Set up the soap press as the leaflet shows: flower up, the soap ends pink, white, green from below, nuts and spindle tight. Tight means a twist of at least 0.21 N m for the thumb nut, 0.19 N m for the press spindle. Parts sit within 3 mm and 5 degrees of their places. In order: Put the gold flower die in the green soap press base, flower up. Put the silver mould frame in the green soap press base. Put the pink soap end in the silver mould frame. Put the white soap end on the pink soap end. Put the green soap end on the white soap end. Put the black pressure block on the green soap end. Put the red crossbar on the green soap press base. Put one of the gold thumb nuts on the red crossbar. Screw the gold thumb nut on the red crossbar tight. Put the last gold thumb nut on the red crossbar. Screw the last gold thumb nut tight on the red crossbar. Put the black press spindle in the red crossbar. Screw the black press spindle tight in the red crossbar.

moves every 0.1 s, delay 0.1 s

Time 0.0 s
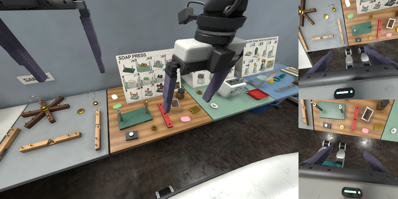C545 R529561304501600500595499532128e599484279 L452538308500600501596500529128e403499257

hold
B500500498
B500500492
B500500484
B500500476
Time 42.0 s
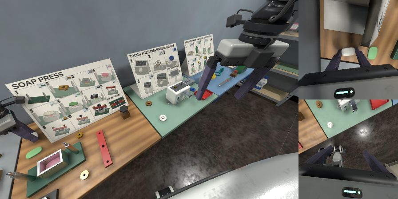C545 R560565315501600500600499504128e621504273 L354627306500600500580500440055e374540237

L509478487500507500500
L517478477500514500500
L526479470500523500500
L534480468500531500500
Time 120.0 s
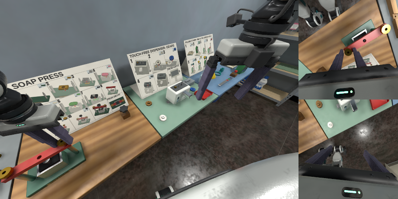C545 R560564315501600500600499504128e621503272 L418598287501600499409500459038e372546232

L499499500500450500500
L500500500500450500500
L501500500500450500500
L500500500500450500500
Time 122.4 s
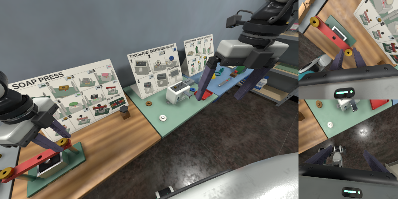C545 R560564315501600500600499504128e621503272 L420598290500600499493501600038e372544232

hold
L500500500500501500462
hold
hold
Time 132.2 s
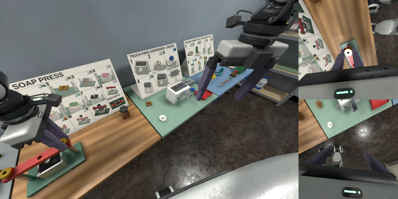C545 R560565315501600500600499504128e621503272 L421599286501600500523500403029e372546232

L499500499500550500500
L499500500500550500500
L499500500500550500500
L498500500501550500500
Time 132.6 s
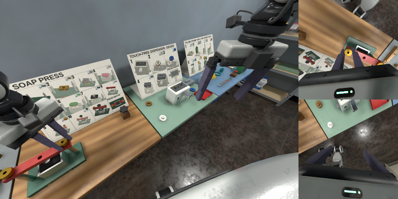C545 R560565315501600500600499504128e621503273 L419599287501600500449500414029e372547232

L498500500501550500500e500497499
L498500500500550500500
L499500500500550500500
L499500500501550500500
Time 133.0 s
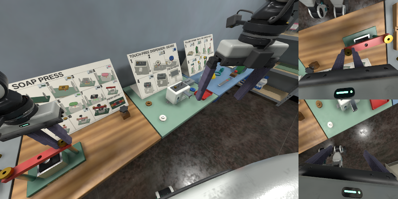C545 R560565315501600500600499504128e621503272 L418599287501600499404500473029e372546232

L499500500501548500500
L499500500500539500500
L499500501500529500514
L500500500500516500510
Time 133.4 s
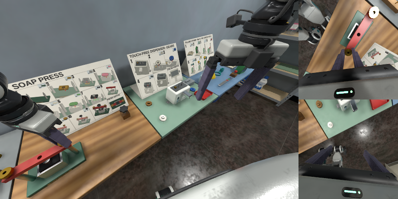C545 R560565315501600500600499504128e621503273 L418599289500600500405500533029e372547232

hold
hold
L500500500
hold
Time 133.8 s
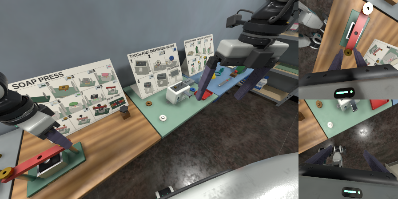C545 R560565315501600500600499504128e621503273 L418599289500600499407500537039e372547232

hold
hold
L500500500500479500500e500497500
L500500500500458500500
L500500500500451500500
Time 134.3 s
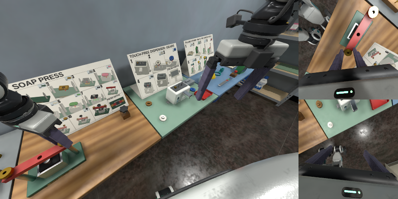C545 R560565315501600500600499504128e621503273 L418599288500600500400500506039e372546232

L500500500500450500500
L500500500500450500500e499497499
L500500500500450500500
L500500501500450500500
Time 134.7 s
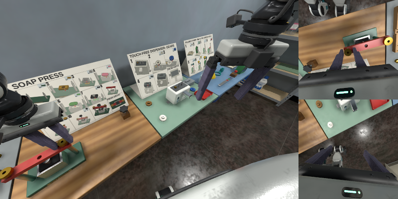C545 R560564315501600500600499504128e621503272 L418598287501600500424500435039e372545232

L500500500500450500500
L500500500500450500500
L500500500500450500500
L500500500500450500500
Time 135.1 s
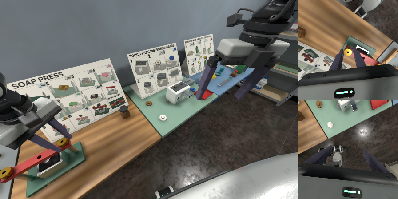C545 R560564315501600500600499504128e621503272 L420598286501600501490501400039e372546232

L500500500500450500500e500498500
L501500500500450500500
L501500500500450500500
L500500500499451500500
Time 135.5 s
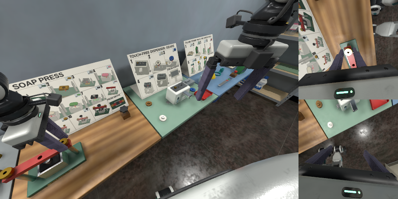C545 R560565315501600500600499504128e621503273 L421599287500600501562501422039e372546232

L499500500500451500500e499497499
L500500500500450500500
L500500500500450499500
L500500500500450499500
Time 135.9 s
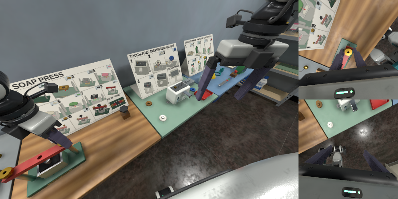C545 R560565315501600500600499504128e621503273 L422599288500600501599500486039e372546232

L499500500500450500500
L500500500500450500500
L500501500500450500500e500499500
L500500500500450500500
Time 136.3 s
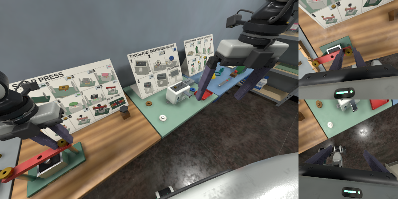C545 R560565315501600500600499504128e621503272 L421599289499600500581500559039e372546232

L500499500500450500500
L501500500500450500500
L501500500500452500500e499498499
L500500500500460500500
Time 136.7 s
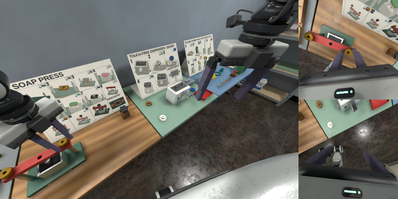C545 R560565315501600500600499504128e621503272 L421599290499600500519500598039e372546232

L500500500500471500500
L500500500500485499500
L500500500500495500500
L500500500
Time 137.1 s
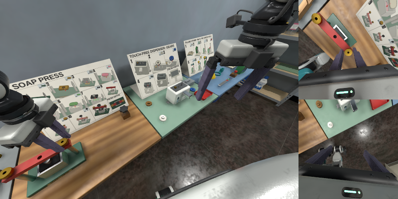C545 R560565315501600500600499504128e621503273 L420599290499600499491501600039e372546232

L500500500500501500462
L500500500
hold
hold
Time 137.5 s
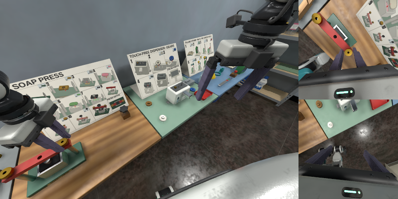C545 R560565315501600500600499504128e621503273 L420599290499600499491501600039e372546232

hold
hold
L500500500500503500500
L500500500500521500500
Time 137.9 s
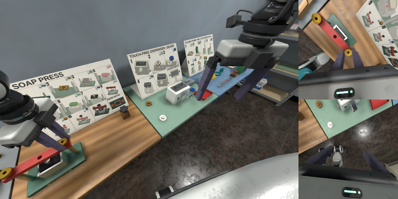C545 R560565315501600500600499504128e621503272 L420599290499600499493501600029e372546232

L500500500500540500500
L500500500500548500500
L500500500500550500500e499498499
L500500500500550500500
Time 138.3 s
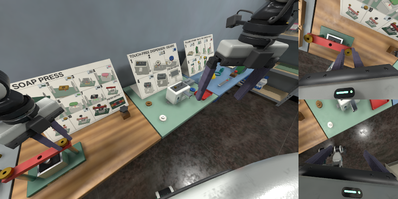C545 R560565315501600500600499504128e621503272 L421599289499600500557501582029e372545233

L499500500500550500500
L499500500500550500500
L499500500500550500500
L499500500500550500500
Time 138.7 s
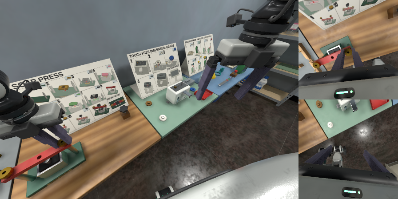C545 R560564315501600500600499504128e621503272 L422599288499600500598501519029e372546233

L499500500500550500500e499498498
L499500500500550500500
L499500500500550500500
L499500500500550500500
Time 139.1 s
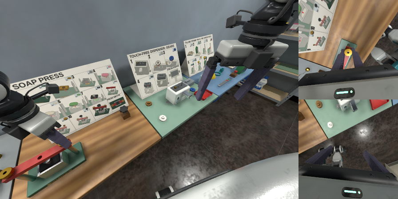C545 R560565315501600500600499504128e621503273 L421599287500600501584501446029e372546232

L499500499500550500500
L499500499500550500500
L499500499500550500500e499498498
L499500499500550500500
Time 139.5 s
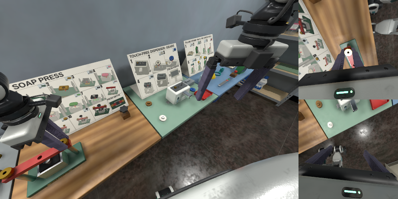C545 R560565315501600500600499504128e621503272 L420599286501600501523501403029e372546232

L499500499500550500500
L499500500500550500500
L499500500500550501500
L499500500500550501500e500498501
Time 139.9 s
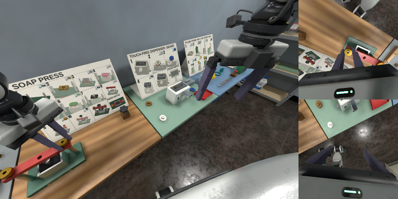C545 R560565315501600500600499504128e621503273 L419599287501600500449500414029e372547232

L499500500500550500500
L499500500500550500500
L499500500500550500500
L499500500500550500500
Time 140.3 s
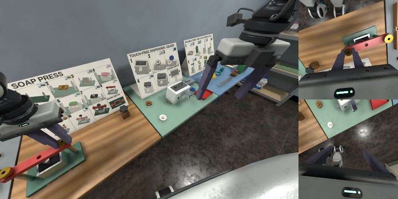C545 R560564315501600500600499504128e621503272 L418598288501600500404500474029e372546232

L499501500500548500500e499498498
L499501500500539500500
L499501500500529500514
L499501500500516500509
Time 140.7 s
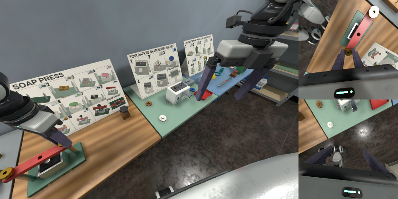C545 R560565315501600500600499504128e621503273 L418600289500600499406500533029e372546232

hold
hold
L500500500
hold
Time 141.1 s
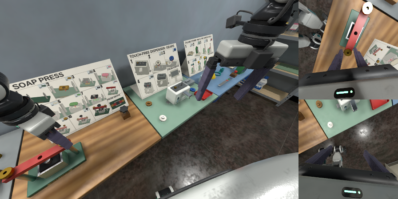C545 R560565315501600500600499504128e621503273 L418600289500600499407500537038e372546232

hold
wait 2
L500500500500478500500
L500500500500456500500
L500500500500448500500
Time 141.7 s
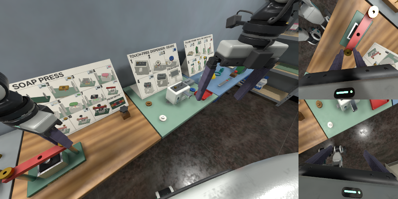C545 R560565315501600500600499504128e621503273 L418600288500600499400501505038e372547232

L501500500500447500500e501498502
L501500500500447500500
L500500500500447500500
L500500500500447500500
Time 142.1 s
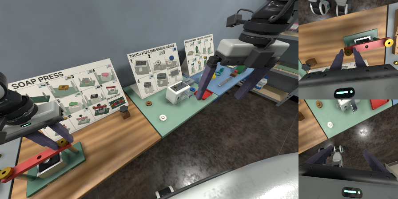C545 R560564315501600500600499504128e621503272 L419599287501600500428501431038e372546232

L500500500500448500500
L500500500500448500500e500497500
L500500500500447500500
L500500500500447500500
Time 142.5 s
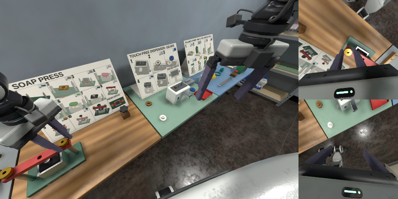C545 R560565315501600500600499504128e621503273 L420599286501600501500501400038e372546232

L500501500499448500500
L500500500499448500500
L500500500500447500500e499497499
L499500500500447500500
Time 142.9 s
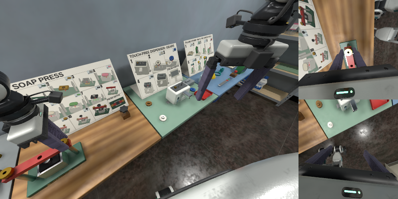C545 R560565315501600500600499504128e621503272 L421599287500600501572500431038e372546232

L500499500500447500500
L500500500500448500500
L500500500500448500500
L500500500500447500500
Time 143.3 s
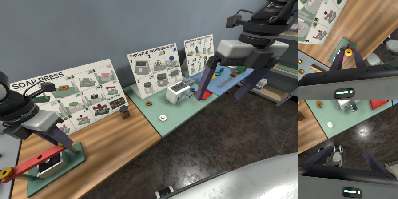C545 R560565315501600500600499504128e621503272 L422599288500600500600500504038e372546232

L500500500500447500500e499498499
L500500500500447500500
L500500500500447500500
L500500500500448500500
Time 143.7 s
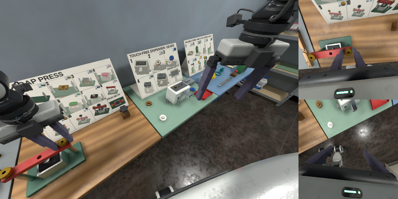C545 R560564315501600500600499504128e621503272 L421599289499600500566501575038e372545232

L500500500500448500500
L500500500500447500500e500497500
L500500500500449500500
L500500500501459500500
